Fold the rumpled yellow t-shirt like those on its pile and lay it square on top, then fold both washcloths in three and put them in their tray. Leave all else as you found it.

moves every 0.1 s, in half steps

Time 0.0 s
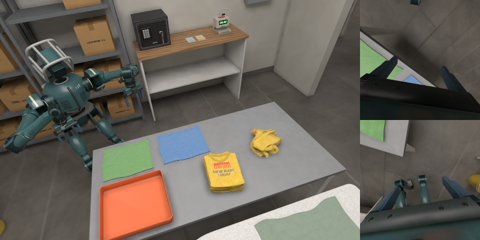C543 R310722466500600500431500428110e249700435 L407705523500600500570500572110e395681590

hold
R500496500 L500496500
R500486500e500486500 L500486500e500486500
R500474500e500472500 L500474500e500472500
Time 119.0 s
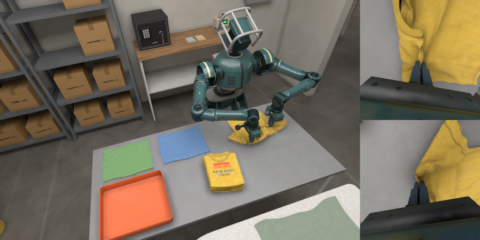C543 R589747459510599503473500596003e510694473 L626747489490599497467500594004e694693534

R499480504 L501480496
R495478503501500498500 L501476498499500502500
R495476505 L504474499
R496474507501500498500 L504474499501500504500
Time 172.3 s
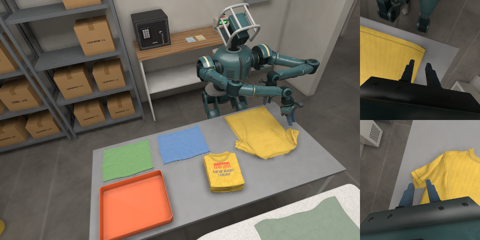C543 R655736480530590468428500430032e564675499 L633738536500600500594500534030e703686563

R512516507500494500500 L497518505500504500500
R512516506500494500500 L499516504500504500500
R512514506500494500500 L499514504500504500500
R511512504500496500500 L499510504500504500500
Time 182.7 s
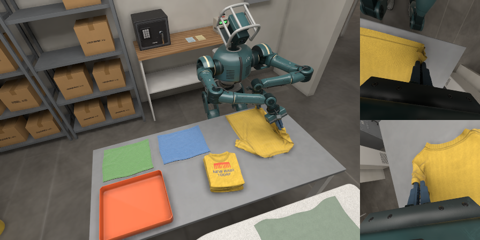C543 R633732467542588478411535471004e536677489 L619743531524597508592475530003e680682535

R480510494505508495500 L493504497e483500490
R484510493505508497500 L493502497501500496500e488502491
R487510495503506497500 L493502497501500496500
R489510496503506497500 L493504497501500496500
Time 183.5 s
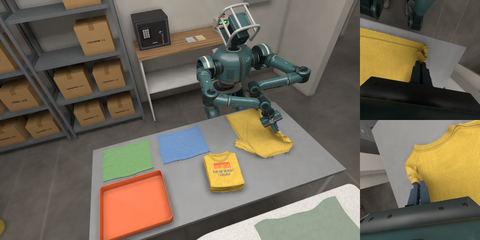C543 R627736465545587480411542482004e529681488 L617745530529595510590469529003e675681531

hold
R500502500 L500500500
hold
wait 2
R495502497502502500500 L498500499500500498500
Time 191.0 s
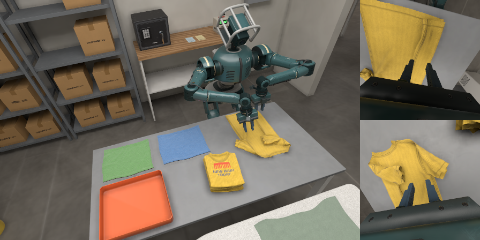C543 R584730466520597485403518486030e501672492 L612731509505600496597496525032e680672535

R464492521503498505500 L525492457493506504500e520492514
R462492521501498506500 L523492456493506504500
R462494523501498506500 L520492454491506504500
R463496527503498505500 L516488455491508504500
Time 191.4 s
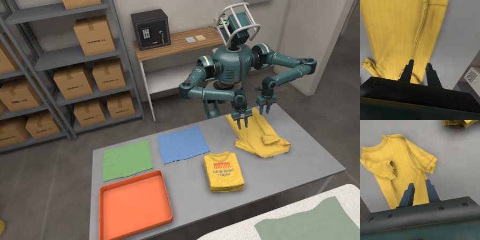C543 R576728471516598486402514485030e494670495 L617729499501599489598501520032e683671538

R468494528503496505500 L510486455491508504500
R469494528504496507500 L500490457491508504500
R469494528504498507500 L493494463490508502500
R470496532503498505500 L486496466490508502500
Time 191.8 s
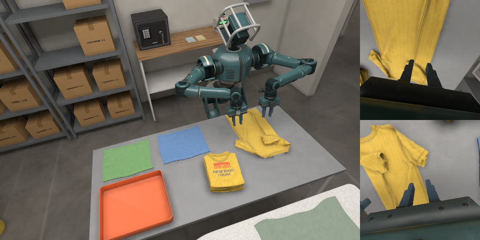C543 R569727477512599489402510483030e489669497 L617727490498598482599504513032e683671538

R472500537503496505500 L474496469488512503500
R477504542504494507500 L464498469488514501500
R483508551506494507500 L453502466487516499500
R487512558506496507500 L448506461487516499500
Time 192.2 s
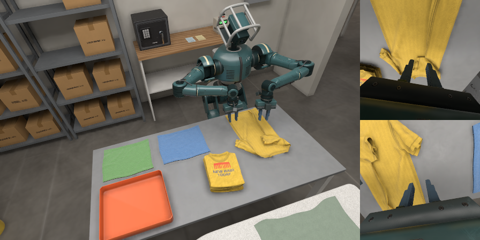C543 R564728488508599492402506479030e485669499 L608727482495596474600505502032e678672534

R494512561506494507500 L443506456488516501500
R501510559505494505500 L440506452488516501500
R504512554505496505500 L440504454487516499500
R504514551505496505500 L443502458487516499500
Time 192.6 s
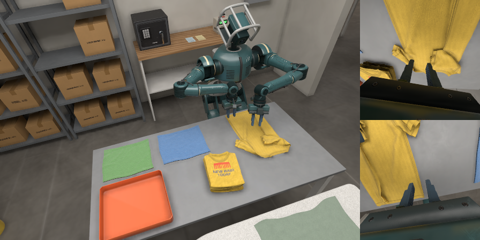C543 R564731500504600496403503476030e487670498 L595728472492594466599504489032e667673527

R504516544505494505500 L446502463488514501500
R505518538505494505500 L450506469488514501500
R503518530503496503500 L453510476492512500500
R502518524502498501500e511500495 L457514481494510499500
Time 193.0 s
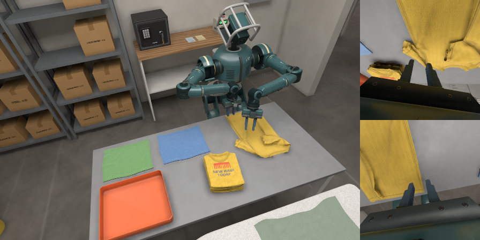C543 R565734507501600499404500473030e491671496 L585729466489592461598503480032e657675524

R501518520502498500500 L459518483494508499500
R502516518 L462520486496508499500
R501518514500498500500 L465520490496508499500
R499520513502498501500 L469522491496506499500
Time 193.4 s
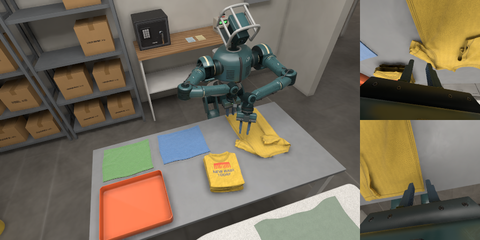C543 R565738512500600499404500471030e492672495 L576734462487590458596501473032e649678521

R498520511 L473522492498506499500
R500518510500498500500 L474520494498506500500
R500514508 L479520497496506501500
R499512506500498500500 L485516497
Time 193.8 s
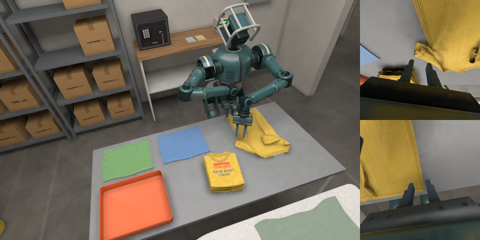C543 R565742514500600500405500470030e493674495 L571738461486589457595500469032e644680521

R501508504 L489510498
hold
hold
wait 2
R500504500 L501504498
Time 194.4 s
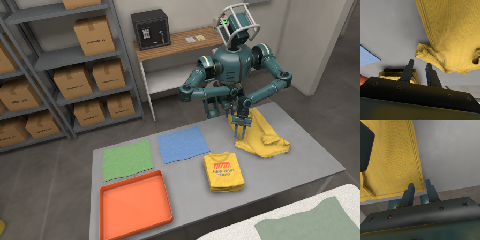C543 R565743514500600500405500469030e493675495 L570740461485589457595500469032e643681521

R500510502 L499512494
R502516501 L496518493500502498500
R502518501 L496522493
R503520503 L496524493
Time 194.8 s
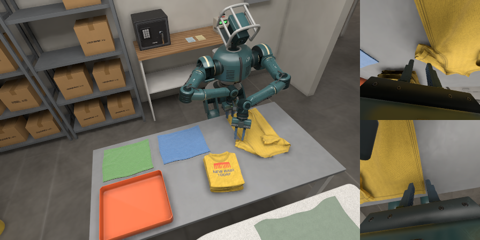C543 R565745514500600500405500470030e494677494 L570743460486589457595500468032e642683520

R501522504 L496524493
R501520504 L496526493
R499518504 L496524493
R499516502 L496518493
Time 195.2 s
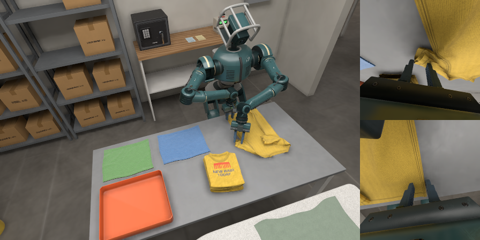C543 R566750515500600500405500469030e495679494 L569749458486589457595500468032e639686520

R499512502 L499512494
R499508502 L499506496
hold
L500500500
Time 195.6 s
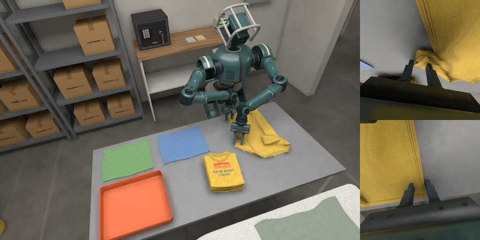C543 R565752516500600500405500470030e495681494 L569751457486589457595500468032e638687521

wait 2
L500502500
R500502500 L500504498
R500504500 L500504498
R500506500 L500504498
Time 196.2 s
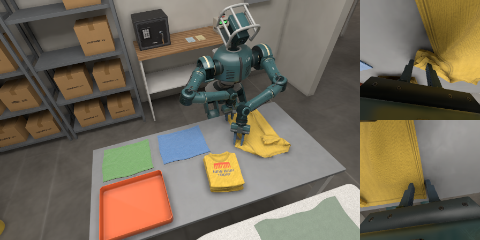C543 R565753516500600500405500470030e495681494 L568751457486589457595500468032e638688521

R500506500 L500504498
R500504500 L500504498
R500504500 L500506498
R500506500 L500506498
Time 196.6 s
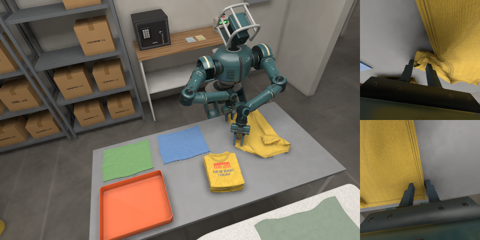C543 R565754516500600500405500470030e495681494 L568752456486589457595500468032e637688521

hold
hold
hold
R500504498500500500470 L500504498500500500490
L500504498500500500490
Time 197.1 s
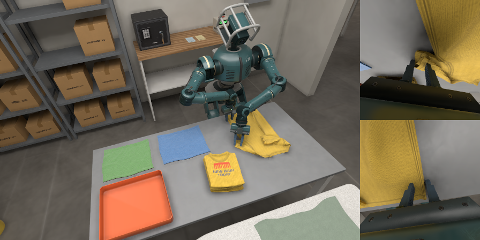C543 R565754516501600500405501469026e495681494 L568752456486589456595499468023e637688521

L498506500502500500490
L498506500502500500490
L498506500500500500490
L499506502500500502494
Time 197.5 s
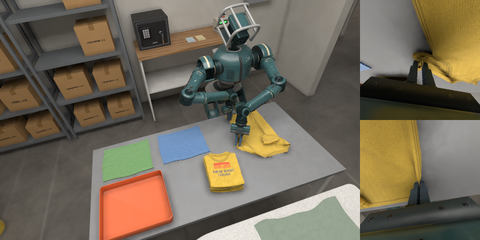C543 R565753516501600500405501469003e495681494 L568752456486589456595499468009e637688521

L499506502502500501494
L498506500
hold
L500506500500500500500
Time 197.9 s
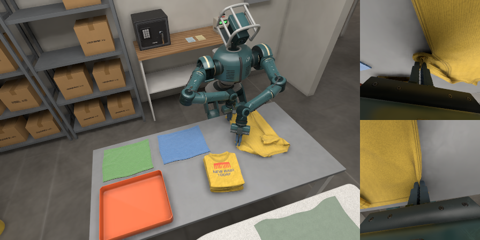C543 R565753516501600500405501469003e495681494 L568752456486589457595500468006e637688521

R498506500 L500506500500500500490
hold
R498504500
L498508500
hold
hold
L500506500
hold
R498506500
hold
R498504500
L500508500
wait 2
R498502500 L500502500
R498500500500500502500 L500498500502498501500
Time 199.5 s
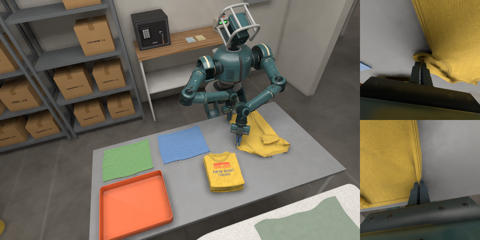C543 R565753516501600500405501469003e495681494 L568752456486589457595499468005e637688521

R498498500 L500492500500496502500
R500494500500500502500 L502488500500496502500
R500492500500500502500 L502486500501496504500
R502492500 L502484501501496504500
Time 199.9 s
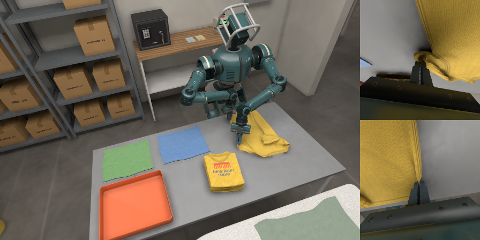C543 R565752516499600500405499470003e496681494 L569750456486589457596501471004e638687520

R502492501500500502500 L503482503501494504500
R502492501499500502500 L505482503501494504500
R502494500499500502500 L507484504501494504500
R502494500 L507484503501494504500
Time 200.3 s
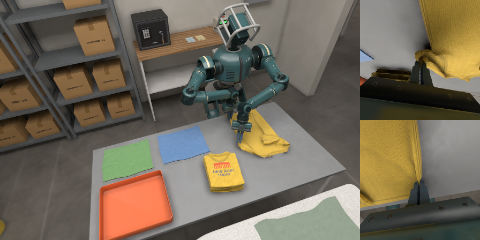C543 R566751516498600499405498469003e497680493 L570746457485589457597504475004e640685520

R504492501500500502500 L509482502501494504500
R504492501 L511480502501494504500
R504492501499500502500 L513482503501494504500
R502492501499500504500 L513484503503494503500
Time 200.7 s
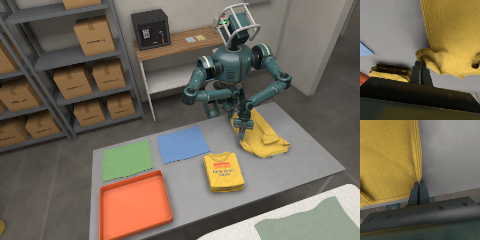C543 R567749516496600499405496469003e499679492 L572742457484589456598507480004e644683521

R505492503499500504500 L513484503503490505500
R505492503499500504500 L511484504502488508500
R507492503499500504500 L517484504502488508500
R509492502499502504500 L524484507502486510500
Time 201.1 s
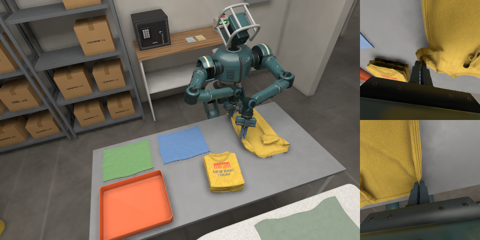C543 R568747517493600498405493469003e503677491 L575738458483589457598513488004e648682521

R509490504497500507500 L527482508505484511500
R511490504497500507500 L529482510505484511500
R513492503497500507500 L531484511505484511500
R513494505499500506500 L533488511505482511500
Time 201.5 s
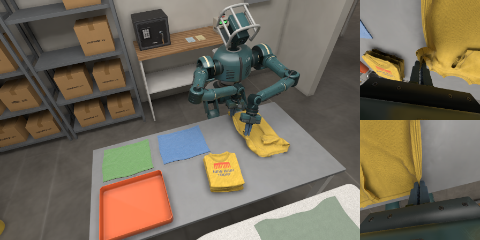C543 R570745517489599497405488470003e509676490 L581734460481588457598520499004e656681523

R513496505499500506500 L535490508505482511500
R511496504497500507500 L533492509503484512500
R511498504497500507500 L531496511505484511500
R511500504497500507500 L531500511505484511500
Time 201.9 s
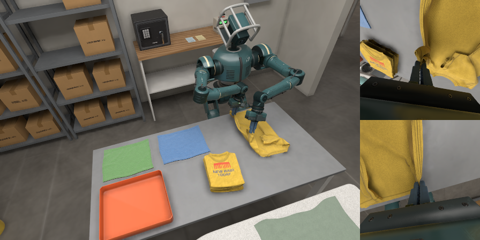C543 R573744518483598495406483470003e516675489 L589732462479588457595530514004e664681526

R511500504497500507500 L529504510504486509500
R513502501498500509500 L528504508504486509500
R511502502498500509500 L527504508504486509500
R511502502497500507500 L527506508504486509500
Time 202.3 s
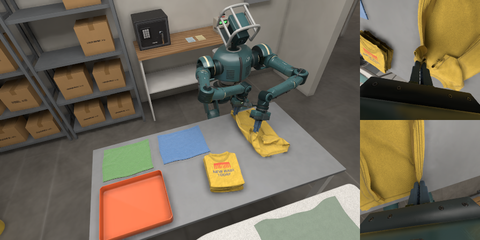C543 R575744519478597494407477470003e523675488 L595733464477587457591535524004e671683529

R511502502497500507500 L527508508504488509500
R509504504498500509500 L527510510504488509500
R509504504498500509500 L525512509504488509500
R509504504497500507500 L522510507502488510500
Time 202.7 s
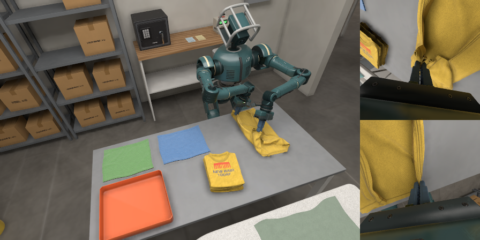C543 R577745520472596492409471471003e529675488 L600735466475587458585541533004e677685533

R507504503497500507500 L520510508502488508500
R505504503497500507500 L520510506504488507500
R505504503497500507500 L517510504504490507500
R504506501497500507500 L515512505504490507500
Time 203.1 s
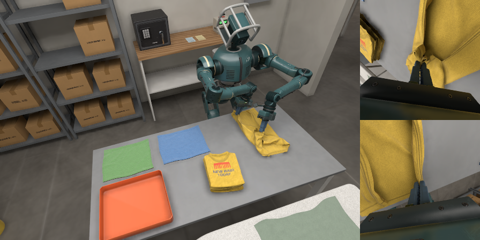C543 R579746520467594490411465472003e534675489 L605737468473586457578545542004e681688536

R504506501497500507500 L515512505501490506500
R504506501499500504500 L515512505501490506500
R507508503499498504500 L513512505503492505500
R507508503499500504500 L513514503503492505500
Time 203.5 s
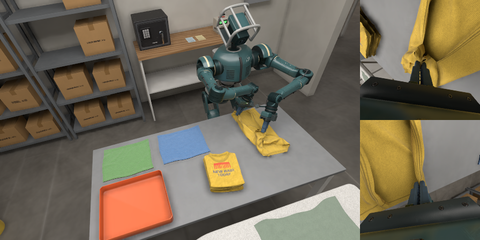C543 R580747521463592489412461472003e539676489 L609740469472586457573548549004e683690538

R506506501497500505500 L511514502501492506500
R504504501497500505500 L509514502501494506500
R504504501499500504500 L509512502503494503500
R502506501499500504500 L509512502503494503500
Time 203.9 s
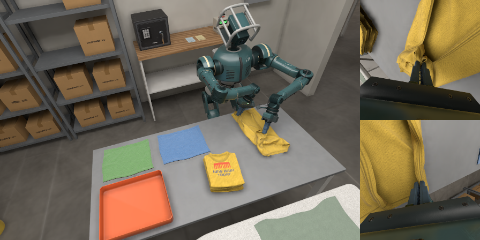C543 R581749521460591488414458472003e542677490 L611743469471585457568550553004e685692540

R502506501 L509510502501494504500
R502504501500500502500 L507508503501496504500
R502502500500500502500 L504506501
L502502500500498500500
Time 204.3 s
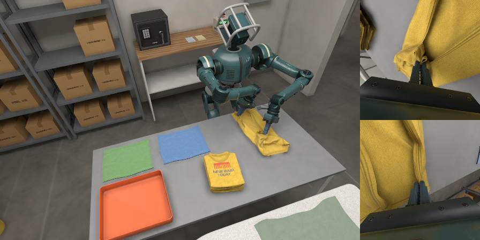C543 R582750521458590487414456473003e544678490 L612745470470585457566551555004e686693542

hold
hold
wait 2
R502500501 L505502503
L509502504502500501500
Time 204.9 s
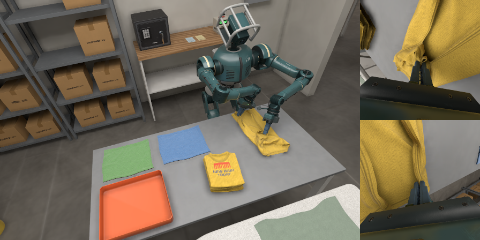C543 R582750521458590487414456472003e544678491 L613745470471585456566551556004e686693542

R505500503 L512502506
R507500504 L512502507502500501500
R507498504 L512504509
R507498504498500500500 L514504509502500501500
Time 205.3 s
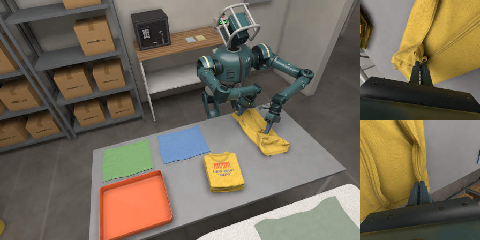C543 R583749522458590487415456472003e545678491 L615745472470585458565551556004e689693544

L512504507
R504500501 L508502506502500500500
L505502503
hold
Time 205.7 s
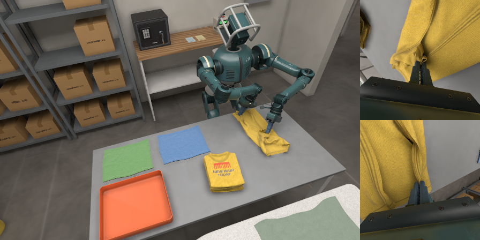C543 R584749522458590487415456473003e547678491 L617746473470586459565550557004e690693545

hold
hold
hold
R500498500500498500519 L500500500500500500520
hold
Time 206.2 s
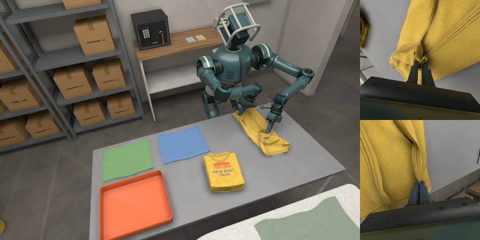C543 R584749522458590486415456472008e547678491 L617746473470586459565550557015e690693545

R500500500
hold
hold
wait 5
R502500501501502496500 L502500501501502498500
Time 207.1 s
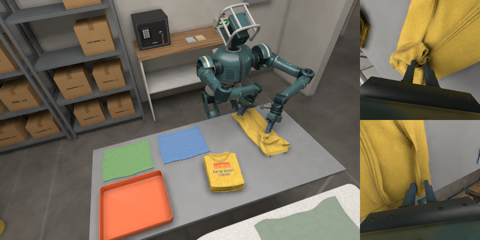C543 R584749522458590486415456472022e547678491 L617746473470586459565550557024e690693545

R504500501503502493500 L505498505503502495500
R506500501503500493500 L509498504503504495500
R509500502502500491500 L512500506503504493500
R511498504504500489500 L513502505504504491500
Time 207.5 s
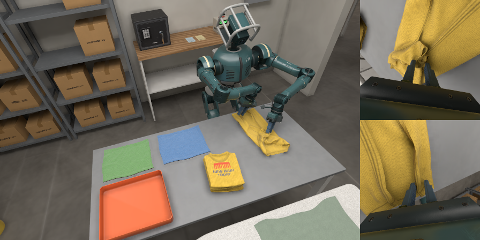C543 R585749523462592488413460472022e545678491 L619746474472588461568547556024e690692545

R513498503506500488500 L513502505506504490500
R517498504505500487500 L518500508506502492500
R522496507503500487500 L521500512506502492500
R525494509503500485500 L521500510508500490500
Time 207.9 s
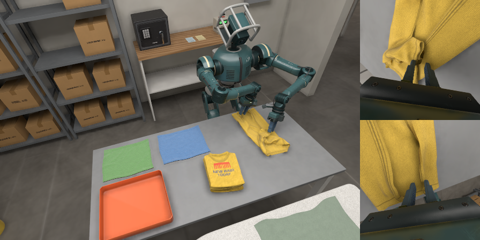C543 R589749524472596491409471471022e542678490 L623746476477591466573539557024e691690545

R524494507505500485500 L520498508508498490500
R516492500505504487500 L518494506506496492500
R509488496504508489500 L517490502505492497500
R504482493502512489500 L516484498504488499500
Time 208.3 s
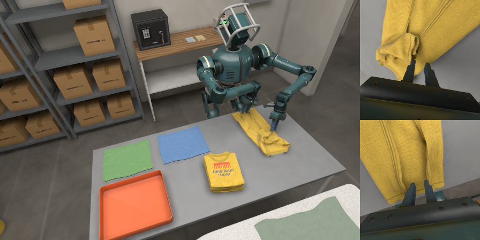C543 R593747524482598495406482473022e539679490 L627745477484594470573532561024e691688545

R500478492500512492500 L516478496504486499500
R498474490500510492500 L516472496503488497500
R495470487502510491500 L516470496501488498500
R492470485502510491500 L515468492502488500500
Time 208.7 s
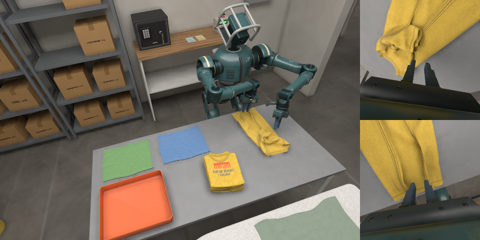C543 R593741522489599497402488481022e533676489 L631739476488595471566530568024e691685545

R492470485501510494500 L515468492504490499500
R491472486501510494500 L513468493502492500500
R486474485501508494500 L511470493502492500500
R489476486501506496500 L509474494502492500500
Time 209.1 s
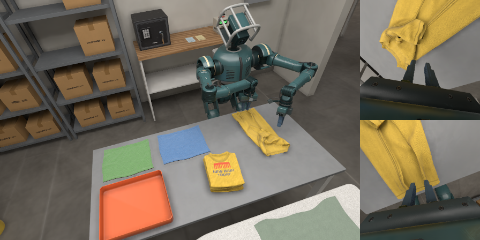C543 R591735519493600498401493488022e526673488 L633733475490595471562529573024e691681545

R491480488501504498500 L507478494
R494490493e488490501 L503488495500498500500
Re500490502
L500500500
